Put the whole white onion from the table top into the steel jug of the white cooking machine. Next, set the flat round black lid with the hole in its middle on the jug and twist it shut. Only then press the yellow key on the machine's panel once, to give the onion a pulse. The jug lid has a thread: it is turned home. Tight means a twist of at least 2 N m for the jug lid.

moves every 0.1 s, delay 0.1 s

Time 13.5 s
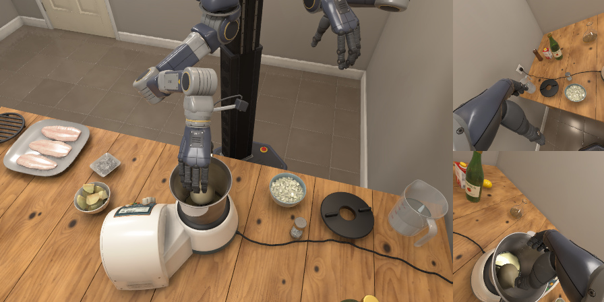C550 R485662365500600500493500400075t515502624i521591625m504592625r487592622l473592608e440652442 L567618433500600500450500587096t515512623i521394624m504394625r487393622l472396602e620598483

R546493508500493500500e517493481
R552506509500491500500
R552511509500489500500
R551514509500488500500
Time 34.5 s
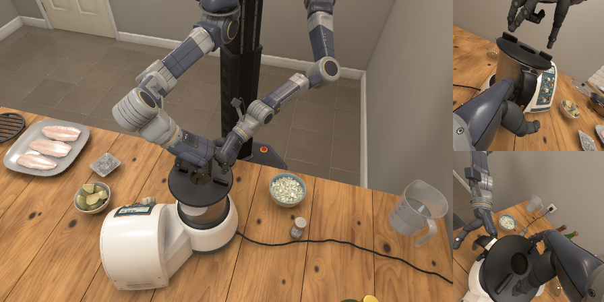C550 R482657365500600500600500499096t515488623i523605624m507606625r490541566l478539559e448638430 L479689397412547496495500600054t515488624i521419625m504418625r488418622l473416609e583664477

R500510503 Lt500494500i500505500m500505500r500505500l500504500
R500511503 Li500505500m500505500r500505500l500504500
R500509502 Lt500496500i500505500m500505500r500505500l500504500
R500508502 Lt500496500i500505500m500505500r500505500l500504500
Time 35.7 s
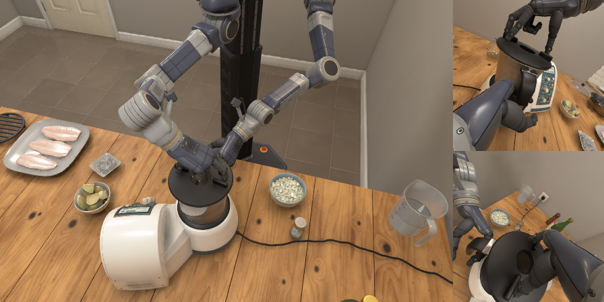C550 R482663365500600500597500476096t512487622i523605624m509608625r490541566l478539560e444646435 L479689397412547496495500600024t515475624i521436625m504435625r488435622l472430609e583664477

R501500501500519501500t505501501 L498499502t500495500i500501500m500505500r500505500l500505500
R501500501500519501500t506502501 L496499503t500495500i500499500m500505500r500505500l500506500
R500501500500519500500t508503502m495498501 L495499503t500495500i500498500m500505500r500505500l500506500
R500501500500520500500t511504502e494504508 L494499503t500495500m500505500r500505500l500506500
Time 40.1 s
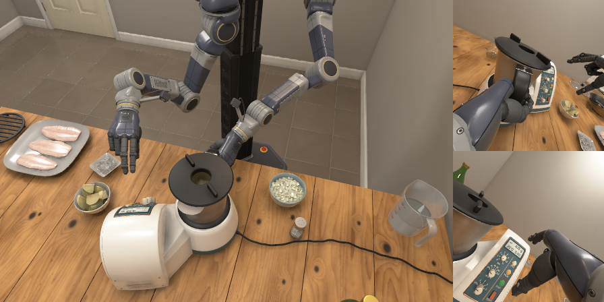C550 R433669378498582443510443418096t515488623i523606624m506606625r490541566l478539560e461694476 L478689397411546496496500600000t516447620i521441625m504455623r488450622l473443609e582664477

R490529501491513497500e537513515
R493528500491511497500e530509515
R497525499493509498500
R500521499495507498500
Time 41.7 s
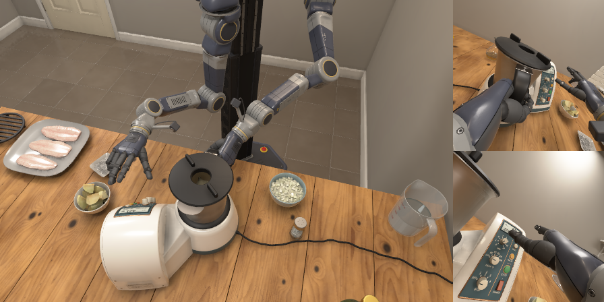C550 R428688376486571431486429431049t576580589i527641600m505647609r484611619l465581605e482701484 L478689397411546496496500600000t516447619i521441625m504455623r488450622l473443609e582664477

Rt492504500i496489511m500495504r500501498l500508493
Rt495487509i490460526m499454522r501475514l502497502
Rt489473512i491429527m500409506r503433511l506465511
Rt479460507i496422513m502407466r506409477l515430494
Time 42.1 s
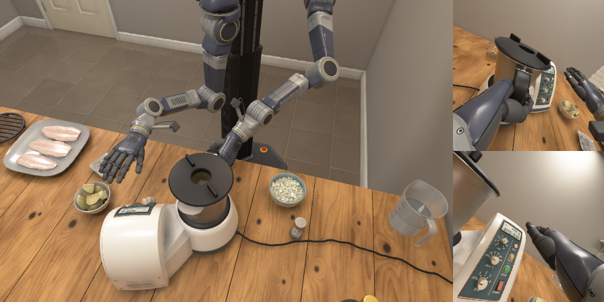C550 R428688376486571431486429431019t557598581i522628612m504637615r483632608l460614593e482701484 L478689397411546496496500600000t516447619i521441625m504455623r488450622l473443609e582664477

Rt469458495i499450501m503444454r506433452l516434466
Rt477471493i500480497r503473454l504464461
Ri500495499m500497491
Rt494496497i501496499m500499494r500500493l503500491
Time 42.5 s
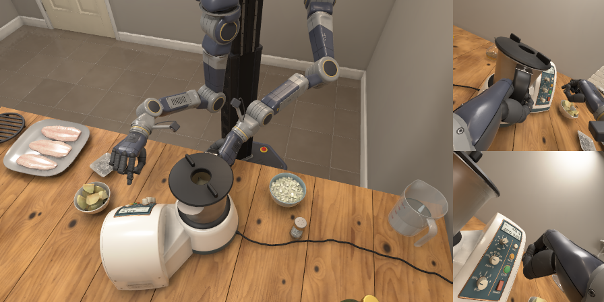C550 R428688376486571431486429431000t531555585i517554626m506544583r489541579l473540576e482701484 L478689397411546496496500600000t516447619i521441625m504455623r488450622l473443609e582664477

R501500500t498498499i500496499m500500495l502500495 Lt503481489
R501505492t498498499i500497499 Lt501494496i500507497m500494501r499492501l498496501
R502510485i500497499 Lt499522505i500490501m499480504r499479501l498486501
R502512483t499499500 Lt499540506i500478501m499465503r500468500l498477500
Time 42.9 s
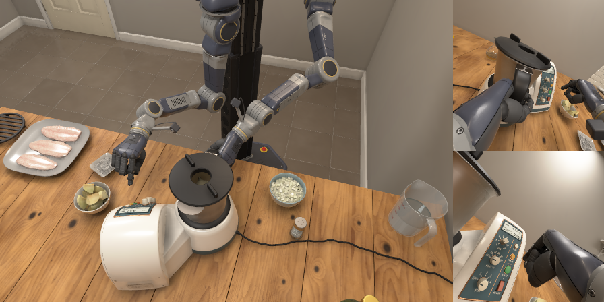C550 R428688376486571431486429431000t522546581i517550625m506543575r490540566l478539561e481701484 L478689397411546496496500600000t516447620i521441625m504455623r488449622l473443610e582664477

R502511483 Lt499536505i500478501m500470502r501477499l500480499
R501509487 L499499502t499524500i500485499l501487499
R501507491 Li500495499m500493499r500496499l501493499
R501505492 Li500499500
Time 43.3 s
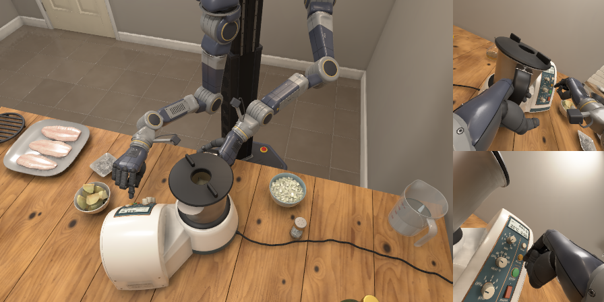C550 R429694367487571431486429431000t521545580i517548625m506543575r490540566l478539560e479700481 L478689397411546496495500600051t515485625i521418626m504420626r488418622l472418610e582664477

R501504493 Lr500499500
R501503497
Ri500501500
hold
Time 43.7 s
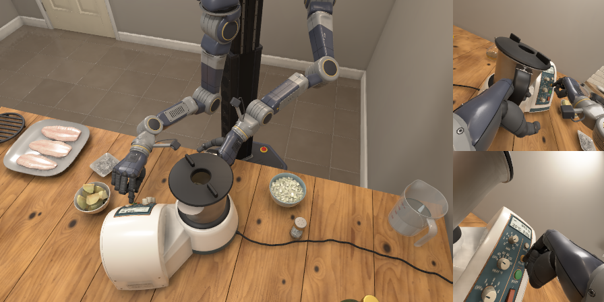C550 R429695364486570430486429431000t521545580i517546624m506543575r490540566l478539560e478700480 L478689397411546496495500600058t515490624i521417625m504417625r487416622l472414609e582664477

Ri500502501
R501501500i499504501 L501499501
R501495510i499503501 L510494502
R500485522 L522488502e522499500
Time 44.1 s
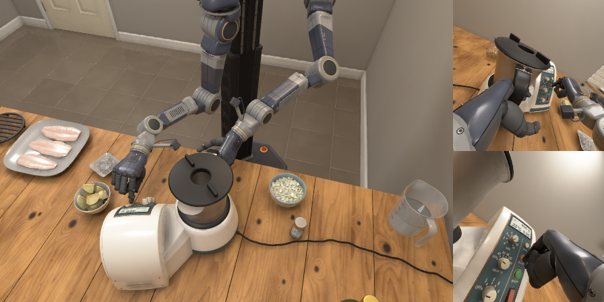C550 R429696364486570430486429431000t521545580i518546624m506543575r490540566l478539560e478700480 L478689397412547496495500600058t515490624i521417625m504417625r487416622l472414609e582664477

R499473531 L531484502
R498465535 L533481504
R498464531i500502501 L534481505
R498465525 L535481504
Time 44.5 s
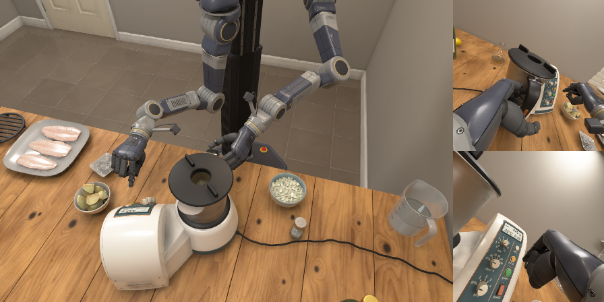C550 R429686375486570430486429431000t521544580i517547624m506543575r490540566l478539560e481701483 L490683397412547496495500600058t515490624i521417625m504417625r488416622l472414609e593665478

R498470518i500501500 L535481503e530494504
R499477512 L534481502
R500486507 L529484502
L522487503
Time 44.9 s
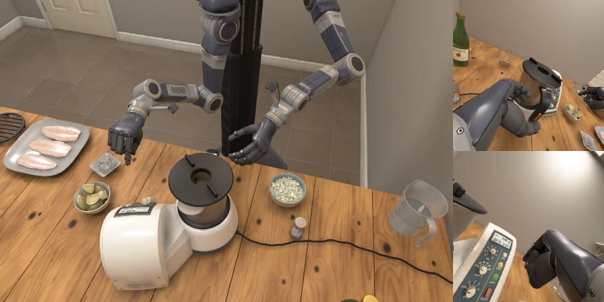C550 R428674383486571431486429431000t521544580i517548624m506543575r490540566l478539560e479700482 L503675398412547495495500600058t515490624i521417625m504417625r488416622l472414609e606663480

L512492503
hold
L500499501
hold
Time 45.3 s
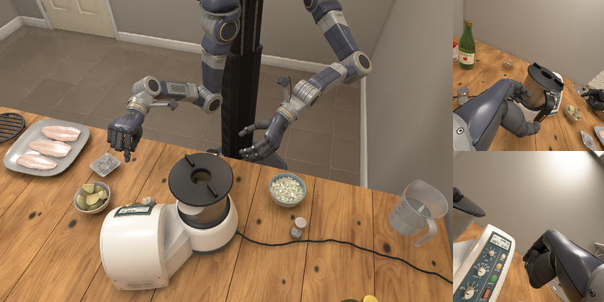C550 R428672384486571431486429431000t521544580i517548624m506543575r490540566l478539560e479700482 L511671399412547496495500600058t515490624i521417625m504417625r488416622l472414609e610663482

hold
hold
L501499502
R501498501 L502499503
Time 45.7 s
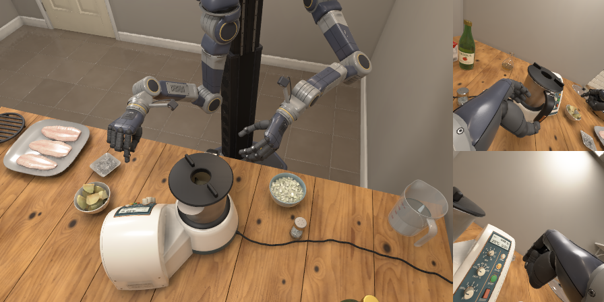C550 R428672384486571431486429431000t521544580i517548624m506543575r490540566l478539560e479700482 L511671399412547496495500600058t515490624i521417625m504417625r488416622l472414609e610663482

hold
hold
L500499502
hold
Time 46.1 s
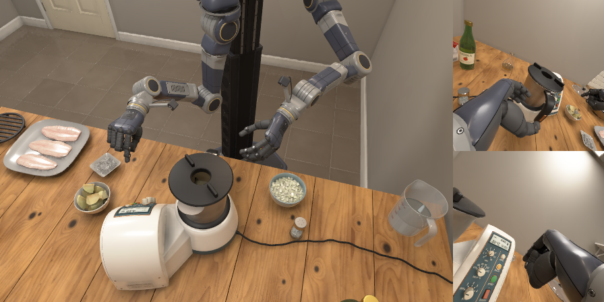C550 R428672384486571431486429431000t521544580i517548624m506543575r490540566l478539560e479700482 L511671399412547496495500600058t515490624i521417625m504417625r488416622l472414609e611663482

Rt500500501
Rt499499515i499514503m500501508r500499503
Rt497483536i500529505m499509529r500499521l500498512
Rt495455540i501547501m498535546r498523548l499508536
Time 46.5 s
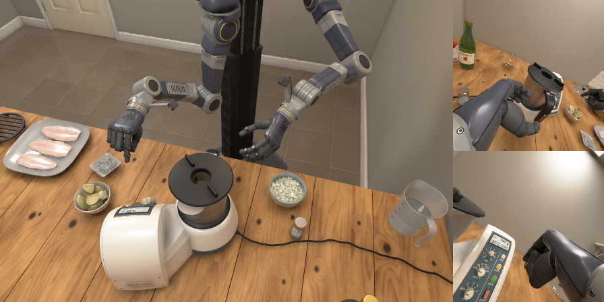C550 R428672384486571431486429431000t521545585i517551625m506543577r490540567l478539560e479700482 L511671399412547496495500600058t515490624i521417625m504417625r488416622l472414609e611663482

Rt496450526i504542497m498554539r497558550l495539546
Rt497462507i504525496m499547519r498559530l493561530
Rt499482498i503512497m500526503r500538506l496554505
Rm500513499r501516498l499524495
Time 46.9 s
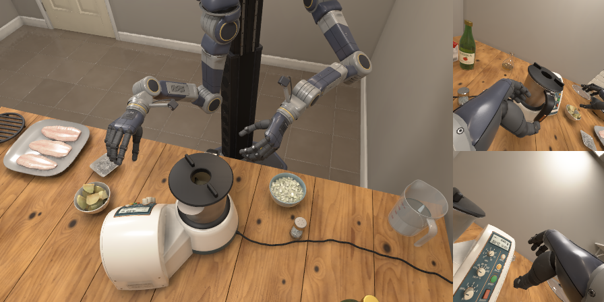C550 R428672384486571431486429431078t516499625i519599626m504586625r487578622l476561606e479700482 L511671399412547496495500600058t515490624i521417625m504417625r488416622l472414609e611663482

Rr500509498l501510495
Rr500506499l500505497
hold
hold
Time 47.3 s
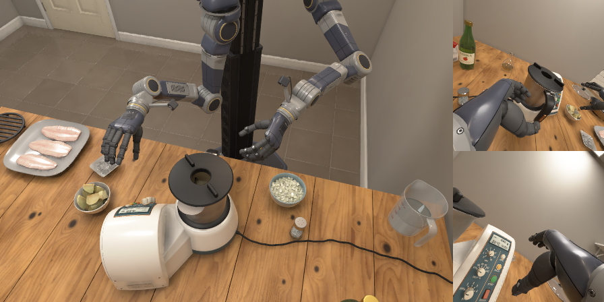C550 R428672384486571431486429431096t515488623i521606624m504606625r488606622l472603603e479700482 L511671399412547496495500600058t515490624i521417625m504417625r488416622l472414609e611663482

hold
hold
hold
hold
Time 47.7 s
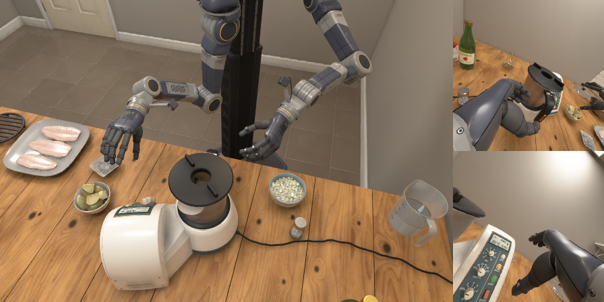C550 R428672384486571431486429431096t515488623i521606624m504606625r488607622l472604602e479700482 L511671399412547496495500600058t515490624i521417625m504417625r488416622l472414609e611663482

hold
hold
hold
hold
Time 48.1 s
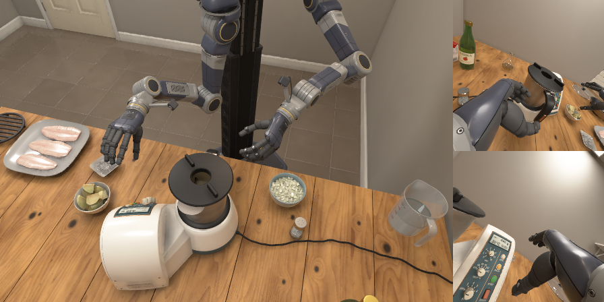C550 R428672384486571431486429431096t515488623i521606624m504606625r488607622l472604602e479700482 L511671399412547496495500600058t515490624i521417625m504417625r488416622l472414609e611663482

hold
hold
hold
hold
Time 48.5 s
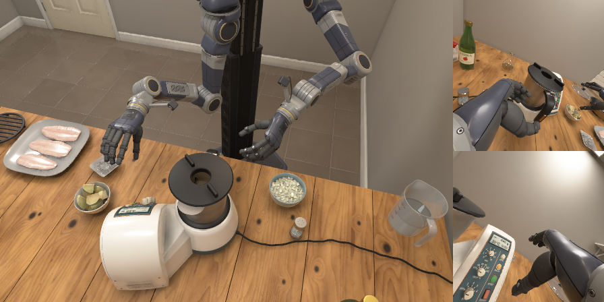C550 R428672384486571431486429431096t515488623i521606624m504606625r488607622l472604602e479700482 L511671399412547496495500600058t515490624i521417625m504417625r488416622l472414609e611663482

done
